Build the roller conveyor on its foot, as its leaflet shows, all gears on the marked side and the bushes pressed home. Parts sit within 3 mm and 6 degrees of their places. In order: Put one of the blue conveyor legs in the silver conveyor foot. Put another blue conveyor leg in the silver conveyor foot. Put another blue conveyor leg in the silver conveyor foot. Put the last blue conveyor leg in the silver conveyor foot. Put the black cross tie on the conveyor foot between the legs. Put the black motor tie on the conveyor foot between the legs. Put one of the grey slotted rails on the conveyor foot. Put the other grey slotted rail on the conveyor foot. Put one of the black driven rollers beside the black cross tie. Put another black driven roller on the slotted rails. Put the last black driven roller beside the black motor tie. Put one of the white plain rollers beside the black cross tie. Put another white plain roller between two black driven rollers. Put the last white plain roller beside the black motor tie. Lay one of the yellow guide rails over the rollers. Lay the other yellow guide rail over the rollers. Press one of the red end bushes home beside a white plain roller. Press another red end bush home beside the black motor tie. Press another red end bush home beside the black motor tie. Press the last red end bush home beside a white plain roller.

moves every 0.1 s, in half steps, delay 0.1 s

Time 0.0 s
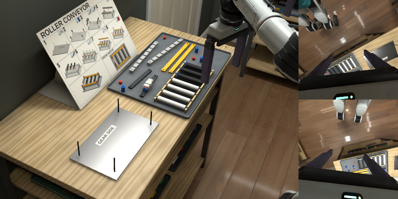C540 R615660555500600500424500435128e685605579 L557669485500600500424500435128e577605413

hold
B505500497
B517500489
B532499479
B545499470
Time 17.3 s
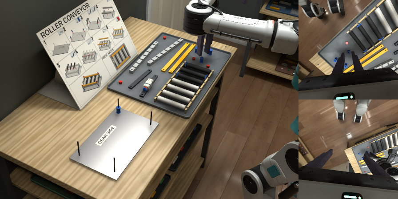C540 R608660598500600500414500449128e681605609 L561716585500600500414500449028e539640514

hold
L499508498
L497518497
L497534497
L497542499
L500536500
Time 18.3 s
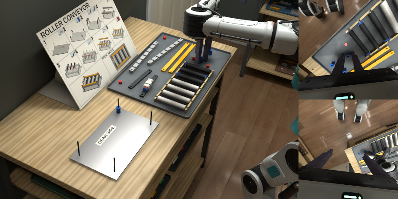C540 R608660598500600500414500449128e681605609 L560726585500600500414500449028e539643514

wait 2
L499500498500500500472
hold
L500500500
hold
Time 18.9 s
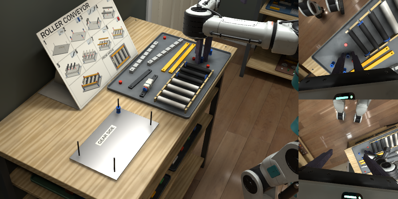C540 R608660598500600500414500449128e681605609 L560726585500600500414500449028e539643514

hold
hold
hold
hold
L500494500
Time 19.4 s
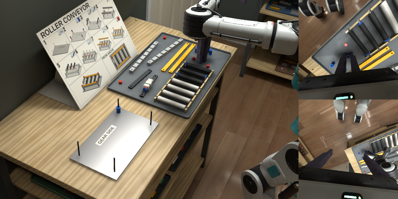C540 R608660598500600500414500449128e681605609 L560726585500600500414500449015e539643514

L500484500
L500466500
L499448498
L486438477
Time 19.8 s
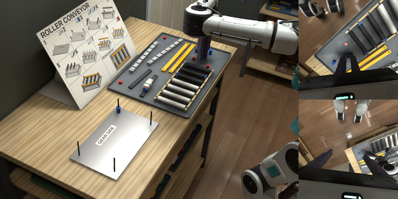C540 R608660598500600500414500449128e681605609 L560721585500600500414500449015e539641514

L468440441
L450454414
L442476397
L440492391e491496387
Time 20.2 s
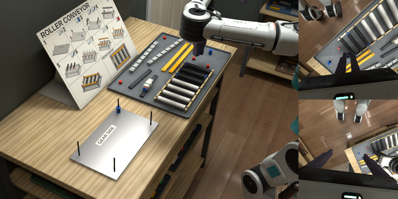C540 R608660598500600500414500449128e681605609 L552709571500600501414500449015e536637500

L438496390e502498386
L438496390e512498386
L438496390
L438496392
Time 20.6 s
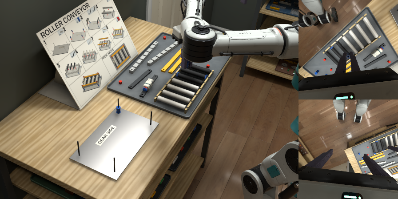C540 R608660598500600500414500449128e681605609 L539708546500600501414500449015e536637474

L438496392
L438496390
L438494390
L438494392
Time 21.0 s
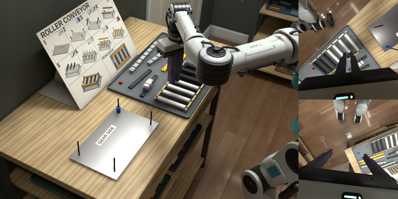C540 R608660598500600500414500449128e681605609 L525707522500600501414501449015e543639451

L438496392
L440498396e540510451
L444500403
L454500420
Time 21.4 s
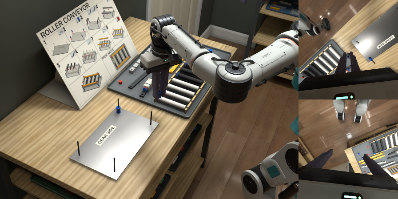C540 R608660598500600500414500449128e681605609 L512706498501600501414501449015e553640437

L471500446
L484500472
hold
hold
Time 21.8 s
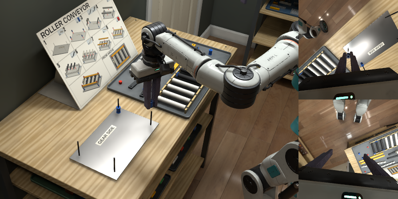C540 R608660598500600500414500449128e681605609 L506706488500600500414500449015e557641433

hold
hold
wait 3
L503506495
L505510490
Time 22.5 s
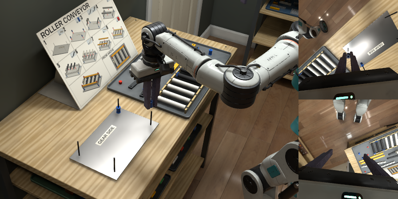C540 R608660598500600500414500449128e681605609 L506706488500600500414500449015e557641433

L505512490
L503512495
L501512497
L501516497
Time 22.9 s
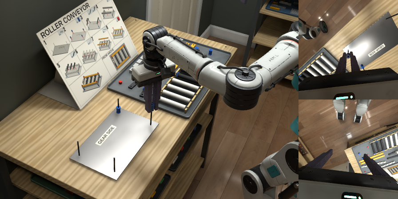C540 R608660598500600500414500449128e681605609 L507709487500600500414500449015e558641432

L500520500
L500526500
L500538500
L500546500e499506503
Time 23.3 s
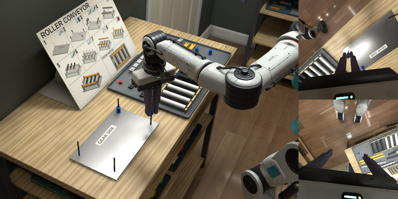C540 R608660598500600500414500449128e681605609 L507713486500600500414500449015e558640432

L500546500
L500540500
L500530500
L500518500
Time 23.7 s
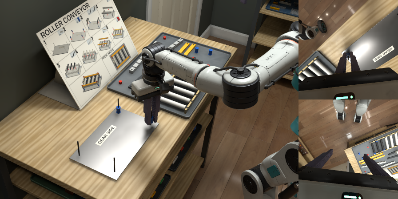C540 R608660598500600500414500449128e681605609 L507723486500600500414500449015e557641433

L500508500
hold
hold
L500500500500500500511
hold
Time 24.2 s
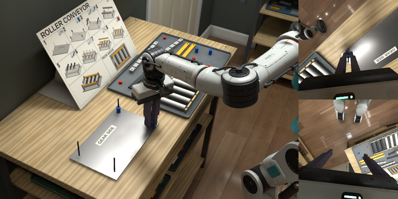C540 R608660598500600500414500449128e681605609 L507726486500600500414500449015e557641433

hold
hold
L500498500
L500484500
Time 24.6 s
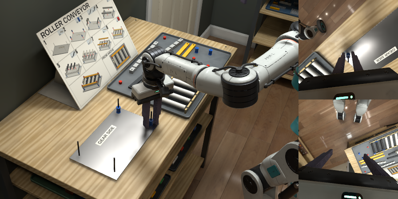C540 R608660598500600500414500449128e681605609 L507725486500600500414500449026e557641433

L500464500
L503434508
L509416520
L525432555500498500500
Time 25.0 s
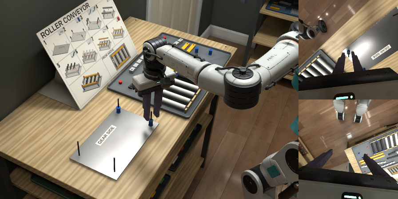C540 R608660598500600500414500449128e681605609 L508715488500600500414500449026e558640432

L539460592500496500500
L548484612500494500500
L552500616499492498500
L550506616499490498500
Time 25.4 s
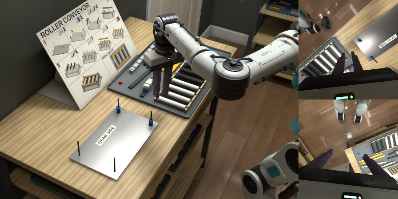C540 R608660598500600500414500449128e681605609 L518707511499600500416499445026e549639442

L550506616500490500500
L552504616502490499500
Re500498500 L552504616502492499500e460490596
L550504616502492499500
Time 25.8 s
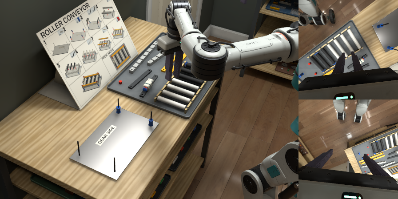C540 R608660598500600500414500449128e681605609 L528708533500600500420500440026e541639457

L548502617502490499500
L551506614502490499500
L552506616502492499500
L552504616502492499500e502496620
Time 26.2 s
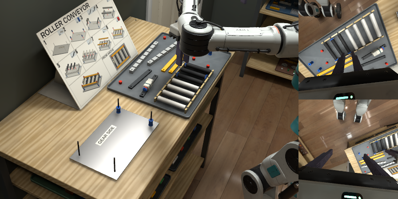C540 R608660598500600500414500449128e681605609 L540710562500600500425500434026e535637488

L550504616502490499500e512496618
L549508614503492501500e522500617
L548512612503494501500e532504614
L544516605502496499500
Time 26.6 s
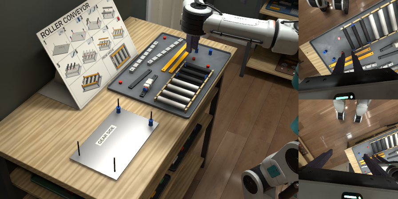C540 R608660598500600500414500449128e681605609 L550711585500600500429500430026e537636508

L539524592
L529524566
L515520539
L504510518503500501500
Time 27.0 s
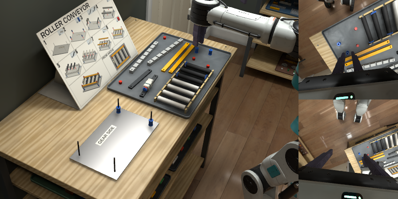C540 R608660598500600500414500449128e681605609 L558716603501600499430500429026e546639528

hold
hold
hold
hold
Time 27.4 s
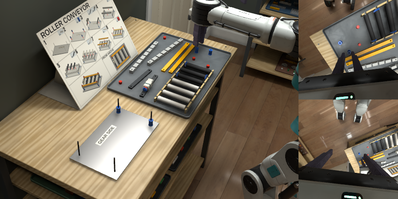C540 R608660598500600500414500449128e681605609 L558716604500600500430500429026e547640530

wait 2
L497508497
L496518495
L496534495
L497542497
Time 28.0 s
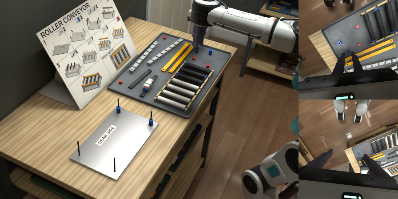C540 R608660598500600500414500449128e681605609 L557718603500600500430500429026e547641529

L500536500
L500524500
L500512500
hold
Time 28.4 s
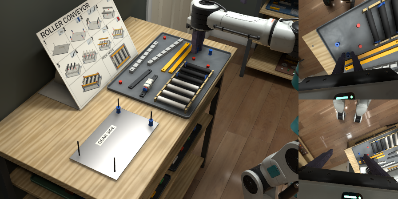C540 R608660598500600500414500449128e681605609 L557726603500600500430500429026e547645529

L500500500
hold
L500500500500500500474
L500500500
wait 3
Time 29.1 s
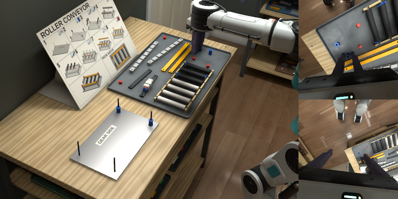C540 R608660598500600500414500449128e681605609 L557726603500600500430500429020e547645529

hold
L500498500
L500490500
L500478500e499482503
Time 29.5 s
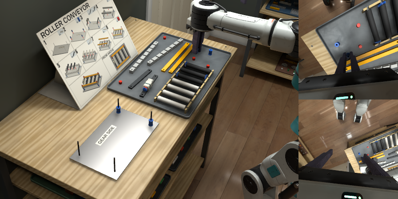C540 R608660598500600500414500449128e681605609 L557726603500600500430500429015e547645529

L500462500
L496448493
L483440463
L468440431
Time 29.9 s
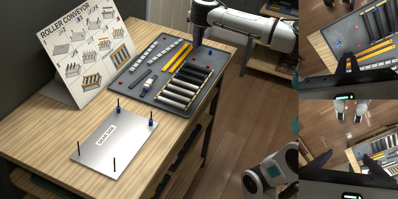C540 R608660598500600500414500449128e681605609 L556716601500600501430500429015e546640528

L453458404
L448482389e460486389
L446496383
L445496381
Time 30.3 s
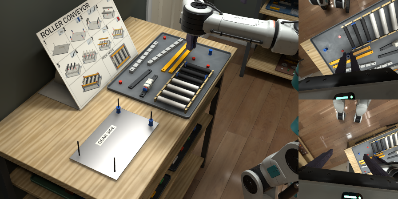C540 R608660598500600500414500449128e681605609 L546709580500600501430501429015e537636508

L443496382
L443496382
L443498382
L443498382
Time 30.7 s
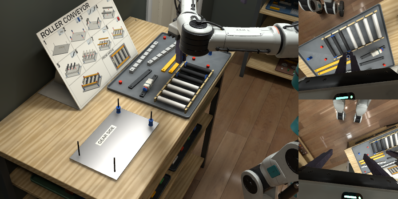C540 R608660598500600500414500449128e681605609 L534708554500600501430501429015e535637481

L446496383
L446496383
L444496384
L444496384
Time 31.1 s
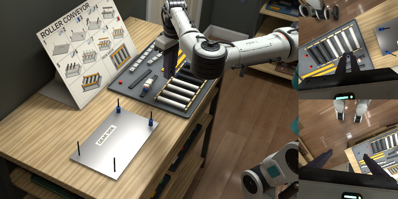C540 R608660598500600500414500449128e681605609 L522707528500600501430501429015e541638457

L446496383
Re500500500 L444496384e542512437
L444498384
L445500386
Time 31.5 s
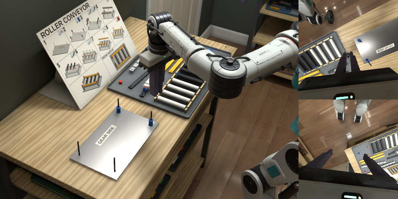C540 R608660598500600500414500449128e681605609 L509706502500600501430501429015e550640441

L444500384
L444500384
L444500384e521506480
L444500384e515506487
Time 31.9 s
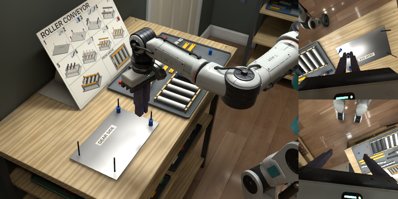C540 R608660598500600500414500449128e681605609 L497706476501600501430501429015e558641432

L444502384e505502496
L445502386e494502506
L447502391
L450500403
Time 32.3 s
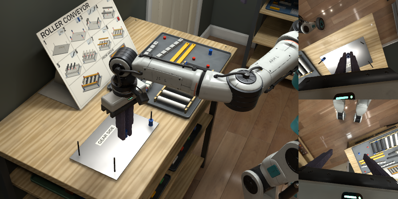C540 R608660598500600500414500449128e681604609 L486706450501600501430502429015e558642432

L464500430
L476500460497500503500
L485500482
hold
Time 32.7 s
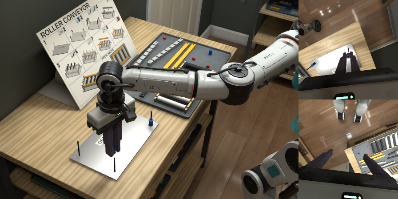C540 R608660598500600500414500449128e681604609 L479707437500600500430500429015e554640436

hold
hold
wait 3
L505504496
L510508492
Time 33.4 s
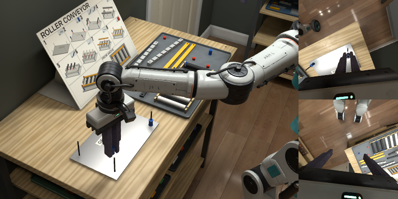C540 R608660598500600500414500449128e681604609 L479707436500600500430500429015e554640436

L508510493
L505512496
L502514499
L500516500
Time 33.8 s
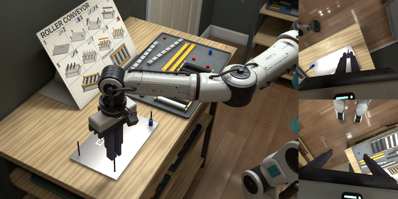C540 R608660598500600500414500449128e681604609 L480709435500600500430500429015e556641434

L500520500
L500526500
L500536500
L500546500
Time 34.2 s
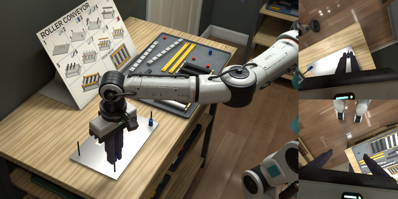C540 R608660598500600500414500449128e681604609 L480713435500600500430500429015e556641435

L500546500
L500540500
L500528500
L500518500
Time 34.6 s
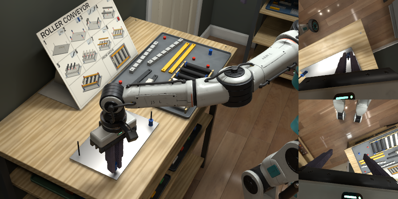C540 R608660598500600500414500449128e681604609 L480723435500600500430500429015e555642436

L500508500
hold
hold
L500500500500500500513
hold
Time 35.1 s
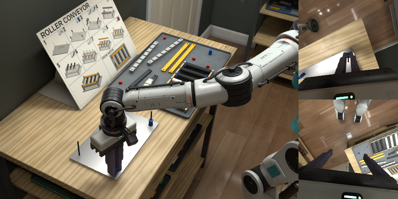C540 R608660598500600500414500449128e681604609 L480725435500600500430500429015e554643436

hold
hold
hold
hold
L500492500
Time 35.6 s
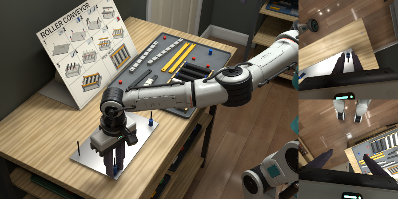C540 R608660598500600500414500449128e681604609 L480725435500600500430500429028e554643436

L500476500
L501448504
L505416509
L520414533499502498500
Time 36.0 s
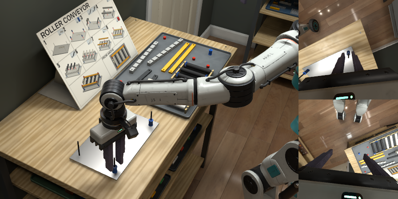C540 R608660598500600500414500449128e681604609 L480717436500600500430500429028e555642435

L542440575499504498500e523504475
L557470601497508497500
L565488611494514496500
L568498614494518494500
